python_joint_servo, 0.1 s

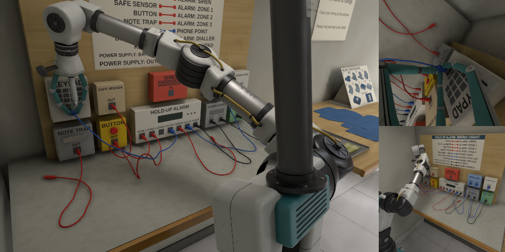R joints 131 -7 -98 33 -80 96 -131, 752 108 199, 29 -6 -95, 94 -18 30, 15, tips 0 -19 167, 11 1 200, -12 1 200. Torso joints 173. Base. Camera -79 362 495, 68 -63 -39, -66 -75 5
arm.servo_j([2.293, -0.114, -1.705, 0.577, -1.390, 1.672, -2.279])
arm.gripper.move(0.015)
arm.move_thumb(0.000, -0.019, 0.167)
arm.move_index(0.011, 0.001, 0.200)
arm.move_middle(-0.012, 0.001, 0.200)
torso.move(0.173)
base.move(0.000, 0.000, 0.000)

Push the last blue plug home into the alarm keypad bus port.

arm.servo_j([2.297, -0.097, -1.702, 0.620, -1.392, 1.666, -2.252])
arm.gripper.move(0.000)
arm.move_index(-0.002, 0.004, 0.197)
arm.move_middle(0.002, 0.004, 0.197)
